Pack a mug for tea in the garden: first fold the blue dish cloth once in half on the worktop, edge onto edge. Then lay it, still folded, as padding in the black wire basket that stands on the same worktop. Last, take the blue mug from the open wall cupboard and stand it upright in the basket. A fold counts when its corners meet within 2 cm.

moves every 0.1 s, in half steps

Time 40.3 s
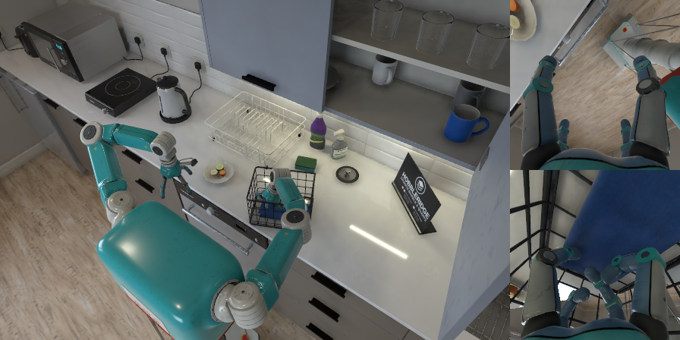C547 R492824493474596508453494412012t500466621i519500591m500491608r481500591e517755419 L406769482500600499578500437126t500573623i573500623m500427623r427500623e338724506

R499496483494500500500
hold
hold
hold
R499486504
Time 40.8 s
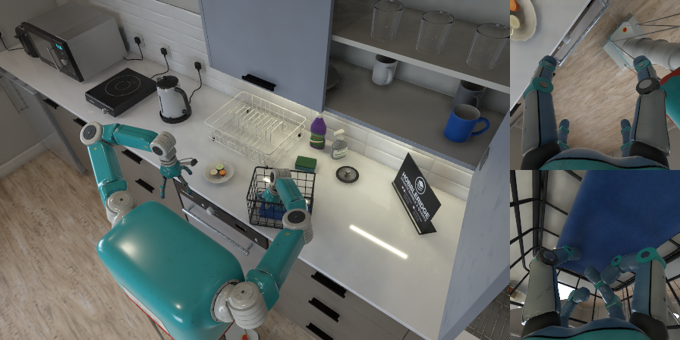C547 R492824491473596506453492412012t500466621i519500591m500491608r481500591e518754418 L406769482500600499578500437126t500573623i573500623m500427623r427500623e338724506

R499480510503500500500
R499486517510500498500
R499500520514500496500
R500508516513500498500
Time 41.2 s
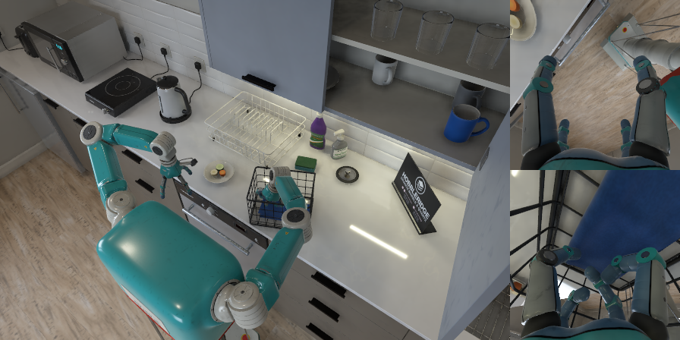C547 R492822495475596512453498412012t500466621i519500591m500491608r481500591e517753419 L406769482500600499578500437126t500573623i573500623m500427623r427500623e338724506

R498514506
R500514500
R500512500
R498506499
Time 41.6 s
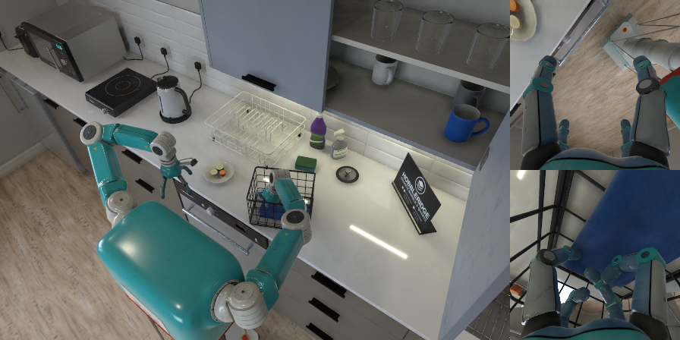C547 R492825496475596514453501412012t500466621i519500591m500491608r481500591e517756419 L406769482500600499578500437126t500573623i573500623m500427623r427500623e338724506

hold
R500498497
hold
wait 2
R500496494497500500500
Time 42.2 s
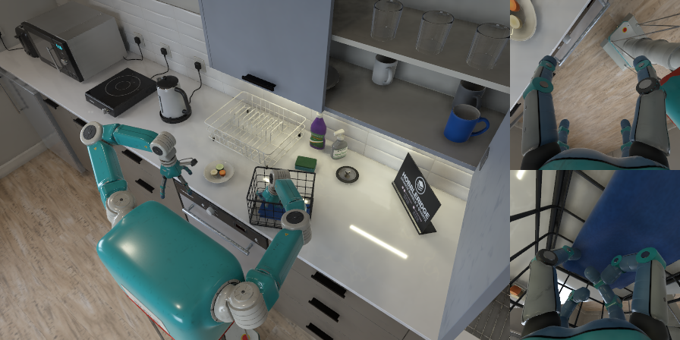C547 R492826496475596514453501412012t500466621i519500591m500491608r481500591e517756418 L406769482500600499578500437126t500573623i573500623m500427623r427500623e338724506

R499496489494500500500
R499496489494500500500
R499496489494500500500
R500496487493500502500
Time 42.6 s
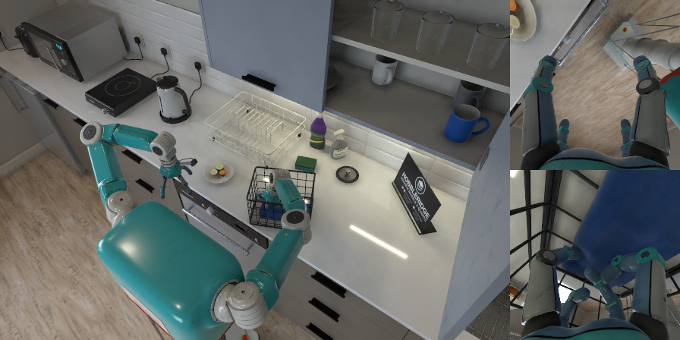C547 R492825494474596510453497412012t500466621i519500591m500491608r481500591e517755418 L406769482500600499578500437126t500573623i573500623m500427623r427500623e338724506

R499496486
R499496492497500500500
hold
R497498500499500502500
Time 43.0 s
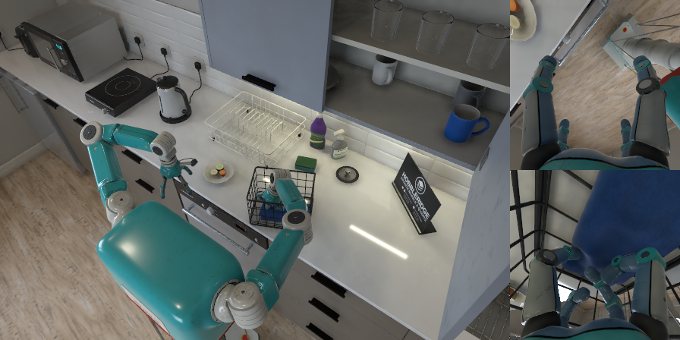C547 R492825492474596508453494412012t500466621i519500591m500491608r481500591e518755418 L406769482500600499578500437126t500573623i573500623m500427623r427500623e338724506

hold
hold
R497486497
R495478496
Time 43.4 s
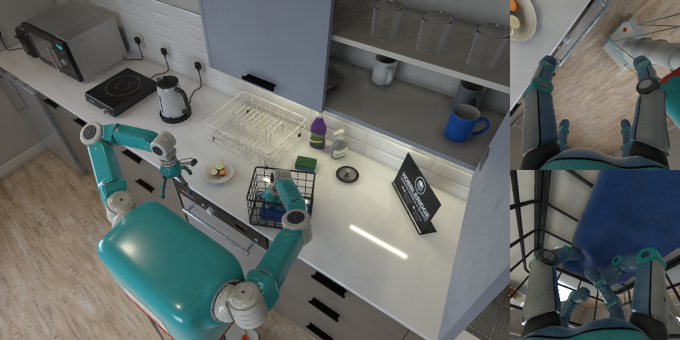C547 R492825492473596508453494412012t500466621i519500591m500491608r481500591e517755418 L406769482500600499578500437126t500573623i573500623m500427623r427500623e338724506

R494484495
R491496495
R493506496
R495510496
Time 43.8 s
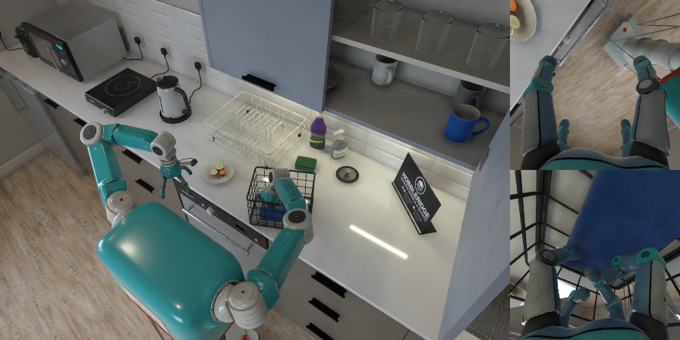C547 R490824491473596508453494412012t500466621i519500591m500491608r481500591e518754418 L406769482500600499578500437126t500573623i573500623m500427623r427500623e338724506

R498508493501500498500
R498502490504500498500
R499498489
R500498487503500500500
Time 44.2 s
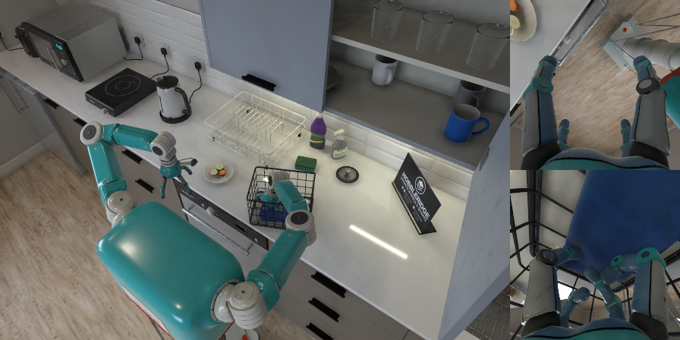C547 R490825490474596509453496412012t500466621i519500591m500491608r481500591e521754416 L406769482500600499578500437126t500573623i573500623m500427623r427500623e338724506

R499498489503500500500
R499498489503500500500
hold
hold
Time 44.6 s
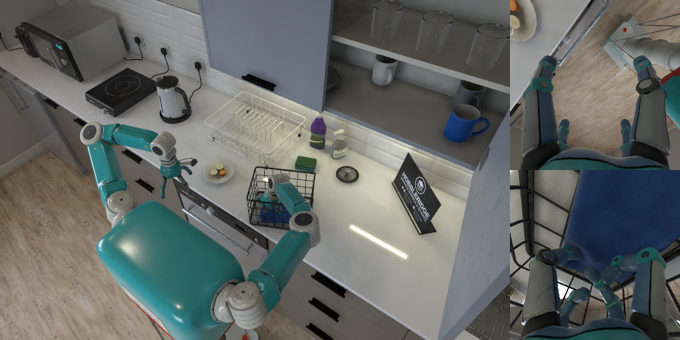C547 R490825488474596511453497412012t500466621i519500591m500491608r481500591e523754415 L406769482500600499578500437126t500573623i573500623m500427623r427500623e338724506

hold
R498496496497500500500
R498494490493500502500
R498494490490500502500
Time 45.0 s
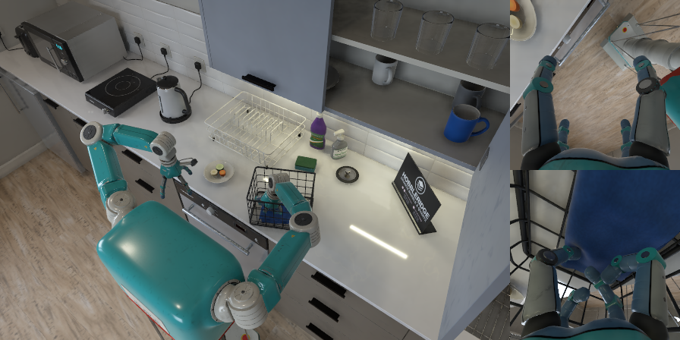C547 R490825487473596508453494412012t500466621i519500591m500491608r481500591e523753415 L406769482500600499578500437126t500573623i573500623m500427623r427500623e338724506

R498494490490500502500
R498494490490500502500
R498494490493500502500
R498494493494500500500
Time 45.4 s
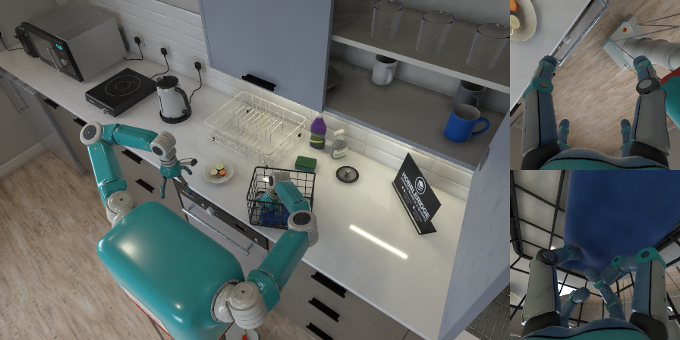C547 R490824485472596502453488413012t500466621i519500591m500491608r481500591e522754416 L406769482500600499578500437126t500573623i573500623m500427623r427500623e338724506

hold
hold
hold
R500502503503500500500
R501506508
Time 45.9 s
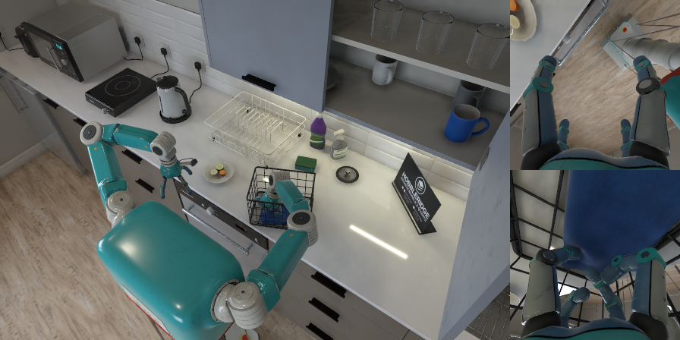C547 R490824485472596502453488413012t500466621i519500591m500491608r481500591e521754416 L406769482500600499578500437126t500573623i573500623m500427623r427500623e338724506

R503506515506500500500
R503502521510500498500
R503502524511500496500
R501502524511500496500
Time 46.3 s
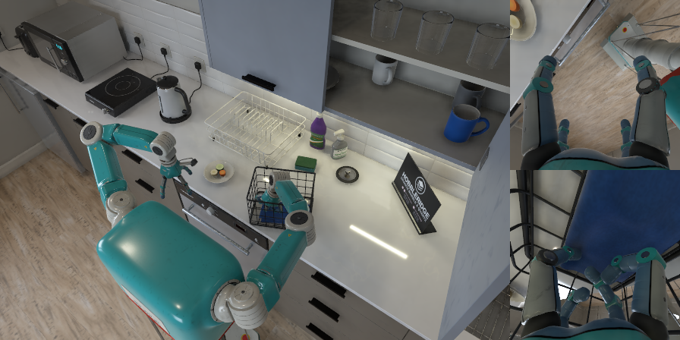C547 R491825490473596507453493412012t500466621i519500591m500491608r481500591e520755417 L406769482500600499578500437126t500573623i573500623m500427623r427500623e338724506

R501502524514500496500
R503502524517500496500
R505502522517500496500
R504500520515500497500
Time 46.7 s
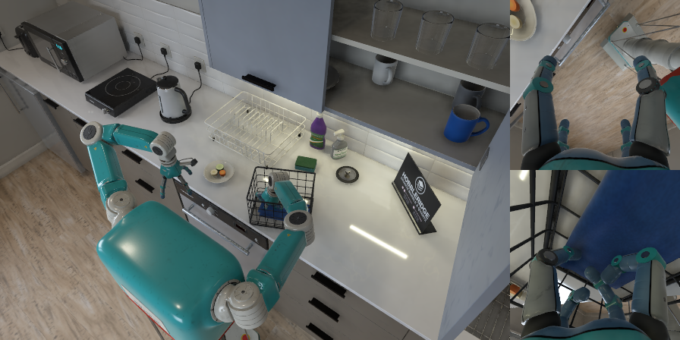C547 R491826495476595518453505412012t500466621i519500591m500491608r481500591e519755417 L406769482500600499578500437126t500573623i573500623m500427623r427500623e338724506

R502488510
R503474500
R504462493497500497500
R509458489494498495500
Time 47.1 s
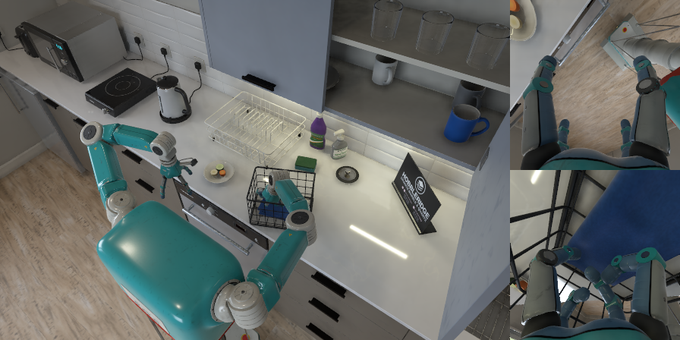C547 R492822496477595520453508412012t500466621i519500591m500491608r481500591e521753416 L406769482500600499578500437126t500573623i573500623m500427623r427500623e338724506

R516448487489494491500
R521440484485492490500
R524434481483492489500
R524436481485492487500
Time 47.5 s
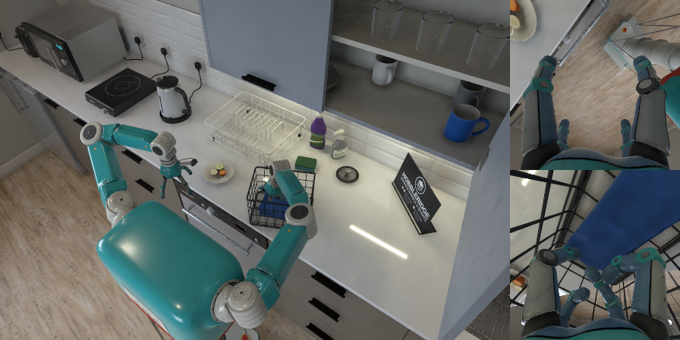C547 R497811493483598510458502409012t500466621i519500591m500491608r481500591e520745417 L406769482500600499578500437126t500573623i573500623m500427623r427500623e338724506

R520446483486494488500
R516462487489496491500
R508478494
hold
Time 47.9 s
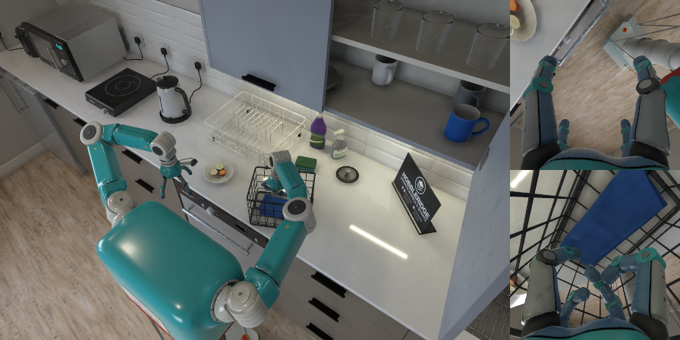C547 R501803491490599503461498408012t500466621i519500591m500491608r481500591e519739418 L406769482500600499578500437126t500573623i573500623m500427623r427500623e338724506

hold
hold
Rt500486501m500512510
Rm500514510
Rm500513508
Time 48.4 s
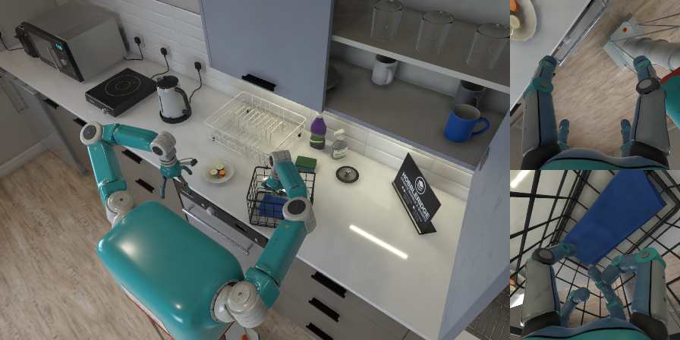C547 R501803491489599503461498408030t500456622i519500591m500499615r481500591e519739418 L406769482500600499578500437126t500573623i573500623m500427623r427500623e338724506

Rm500512505
Rm500512504
Rm500513504
Rt500499500m500513503
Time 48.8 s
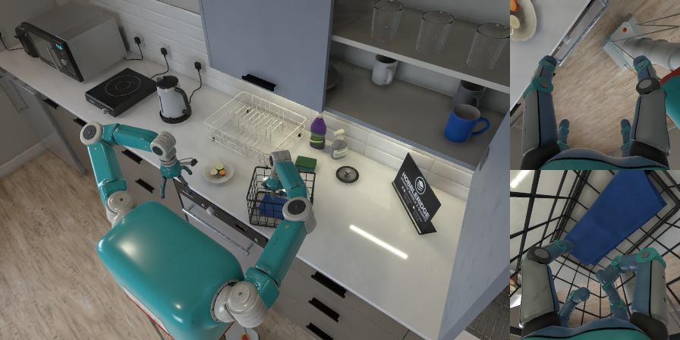C547 R501803491489599503461498408048t500452622i519500591m500513620r481500591e519739418 L406769482500600499578500437126t500573623i573500623m500427623r427500623e338724506

Rt500497501m500513503
Rm500513502
Rm500513501
Rm500513501
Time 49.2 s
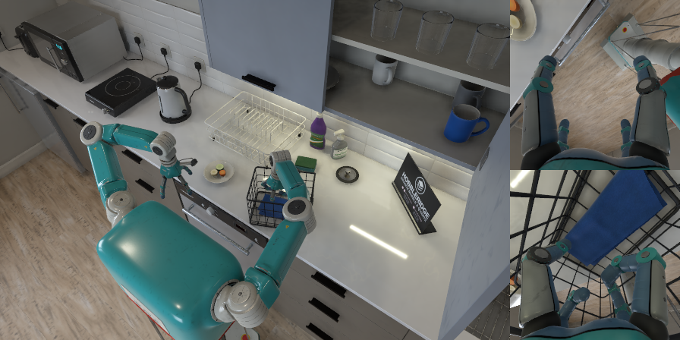C547 R501803491489599503461498408065t500449623i519500591m500527623r481500591e519739418 L406769482500600499578500437126t500573623i573500623m500427623r427500623e338724506

Rm500513500
Rm500510500r507500502
hold
Rr508500502
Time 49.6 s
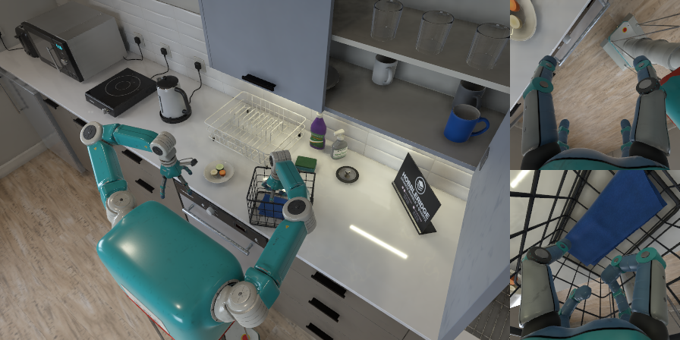C547 R501803491489599503461498408078t500449623i519500591m500540623r485500593e519739418 L406769482500600499578500437126t500573623i573500623m500427623r427500623e338724506

Rr508500502
Rm500501500r508500501
Rr508500501
Rr508500501
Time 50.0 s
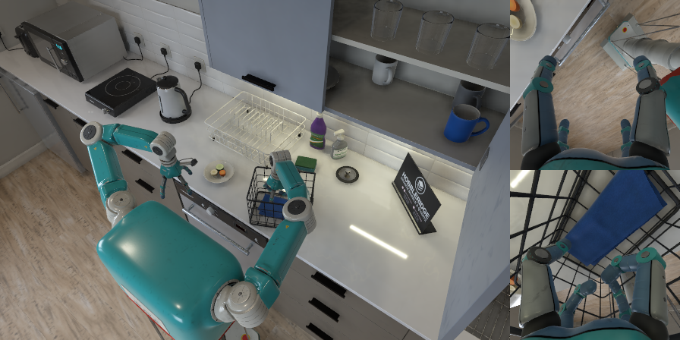C547 R501803491489599503461498408079t500449623i519500591m500541623r492500595e519739418 L406769482500600499578500437126t500573623i573500623m500427623r427500623e338724506

Rr508500500
Rr508500500
Rr508500500
Rr508500499
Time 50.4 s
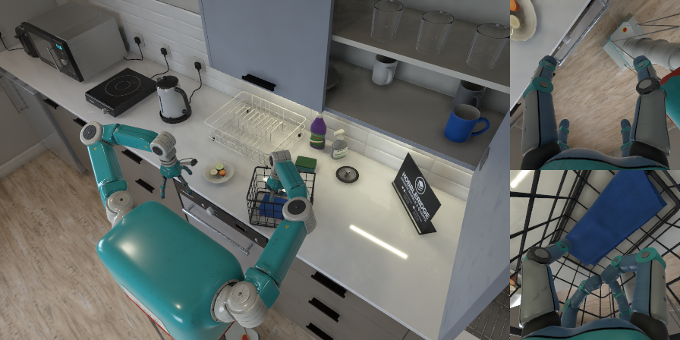C547 R501803491489599503461498408079t500449623i519500591m500541623r502500596e519739418 L406769482500600499578500437126t500573623i573500623m500427623r427500623e338724506

Rr508500499
Rr508500499
R497500497r506500501
R489514501503500500500r504500502
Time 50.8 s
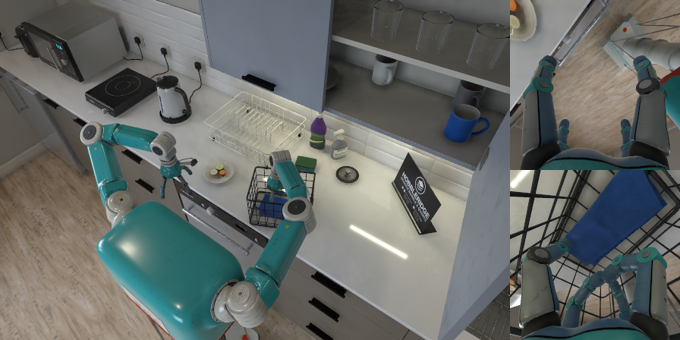C547 R500803491489599503461498408079t500449623i520500591m500541623r510500598e519739418 L406769482500600499578500437126t500573623i573500623m500427623r427500623e338724506

R478530505507500501500r502500504
R469542508510500503500r500500505
R465546510512500505500r499500505
R464548509512500502500r498500506
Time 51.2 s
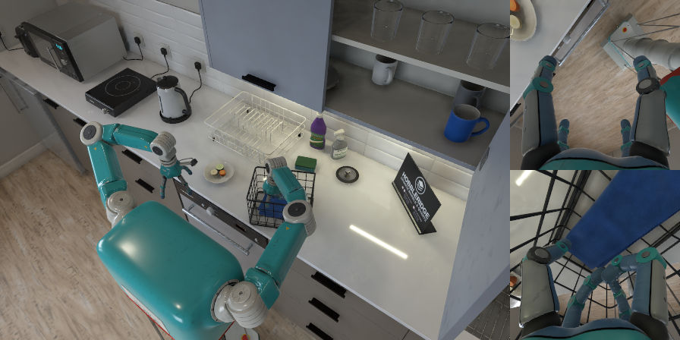C547 R495811492487599509461503408079t500449623i520500591m500541623r510500604e519744418 L406769482500600499578500437126t500573623i573500623m500427623r427500623e338724506

R467546508512502502500
R475538508509502502500
R485528503506500502500
R492520501
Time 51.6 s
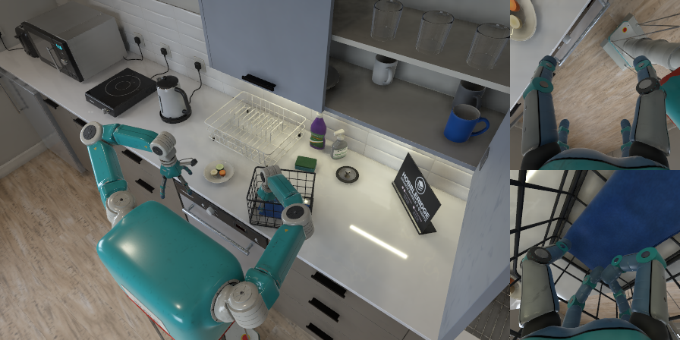C547 R489820494486598515460508409079t500449623i520500591m500541623r509500608e518749419 L406769482500600499578500437126t500573623i573500623m500427623r427500623e338724506

R497516500
R500514500
R498514499
R498514499
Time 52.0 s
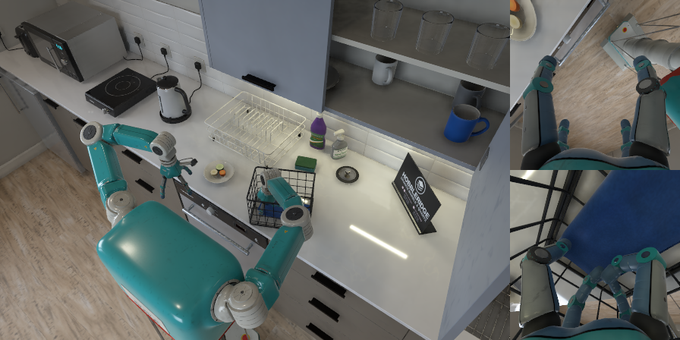C547 R489824494486598515460509409079t500449623i520500591m500541623r509500608e517751419 L406769482500600499578500437126t500573623i573500623m500427623r427500623e338724506

R498514499
R500508497
hold
hold
hold
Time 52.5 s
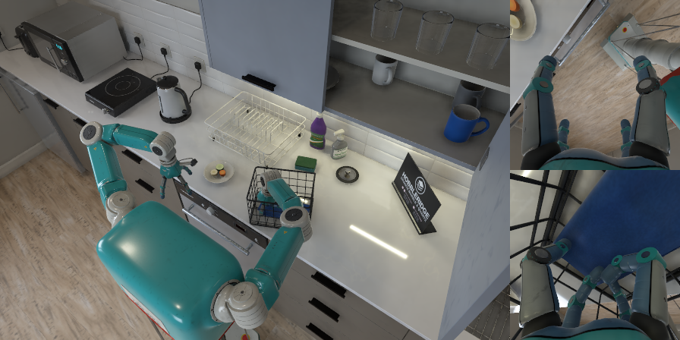C547 R489826494485598515460508409078t500449623i520500591m500540623r509500608e517752419 L406769482500600499578500437126t500573623i573500623m500427623r427500623e338724506

R500502500497500500500
R500504500
R500502500497500500500
hold
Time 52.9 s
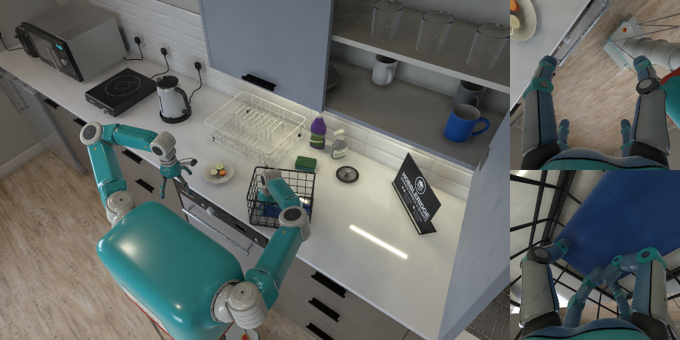C547 R489826494485598513460506409078t500449623i520500591m500540623r509500608e515753420 L406769482500600499578500437126t500573623i573500623m500427623r427500623e338724506

hold
Rt500511500
Rt500513500
hold
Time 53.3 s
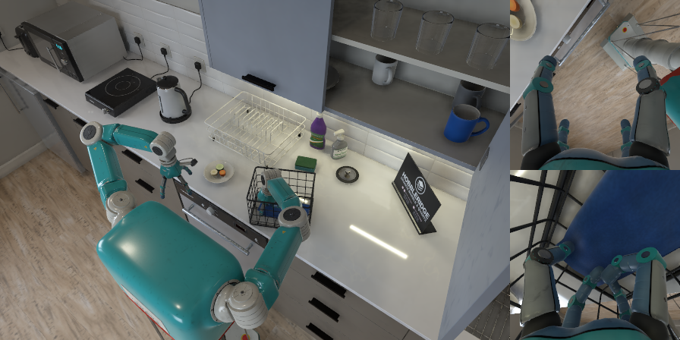C547 R489826494485598513460506409071t500457624i520500591m500541623r509500608e515753420 L406769482500600499578500437126t500573623i573500623m500427623r427500623e338724506

hold
hold
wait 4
Rt500486500
hold
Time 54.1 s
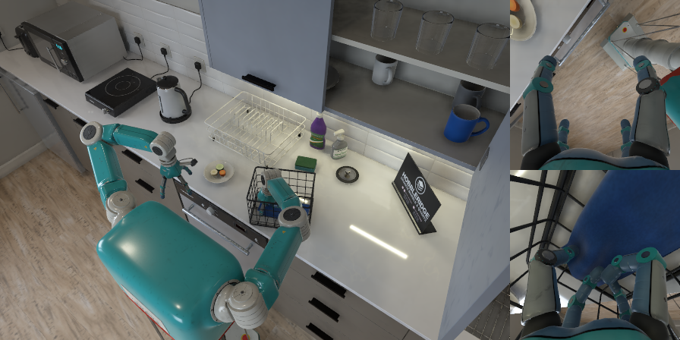C547 R489826494485598513460506409069t500459624i520500591m500541623r509500608e515753420 L406769482500600499578500437126t500573623i573500623m500427623r427500623e338724506

hold
hold
hold
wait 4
R503488497
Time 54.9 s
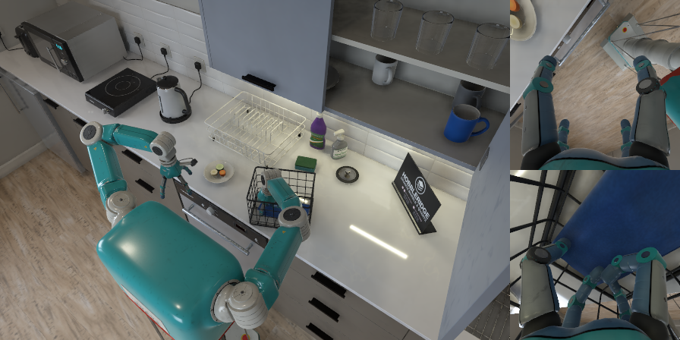C547 R489826494485598513460506409079t500448623i520500591m500541623r509500608e515753420 L406769482500600499578500437126t500573623i573500623m500427623r427500623e338724506

R505474497
R508462496501498498500
R512456495500496497500
R521444491495490493500
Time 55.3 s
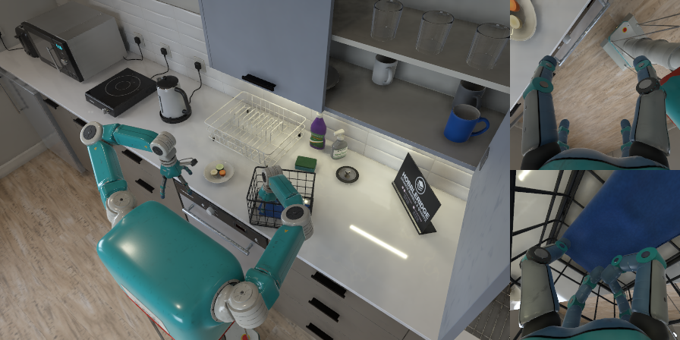C547 R491819494486598513461506408081t500448623i520500591m500541623r509500608e518749419 L406769482500600499578500437126t500573623i573500623m500427623r427500623e338724506

R532432487491484489500
R537424487489478488500
R537426484489472488500
R526446488491458489500
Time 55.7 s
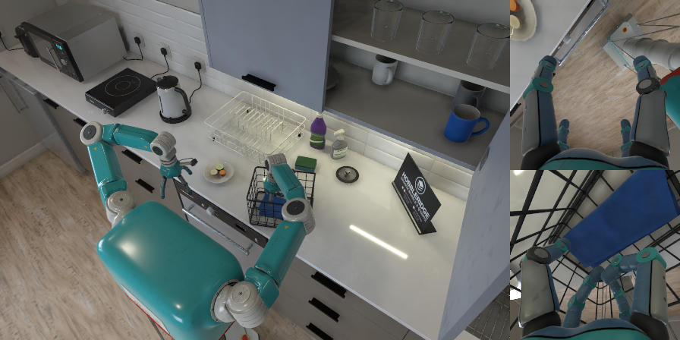C547 R499805491493600504477502403081t500448623i520500591m500541623r509500608e518740418 L406769482500600499578500437126t500573623i573500623m500427623r427500623e338724506

R515470492495444493500
R504488495498438496500
R503494497501438496500
R500498497503438497500
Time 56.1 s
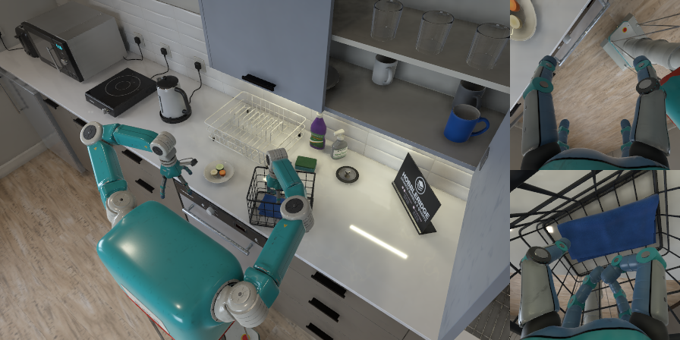C547 R501801490496600500520501402081t500448623i520500591m500541623r509500608e517739419 L406769482500600499578500437126t500573623i573500623m500427623r427500623e338724506

R500498494501436498500
R501498496501436498500
R500498497501438498500
R500498497500438497500
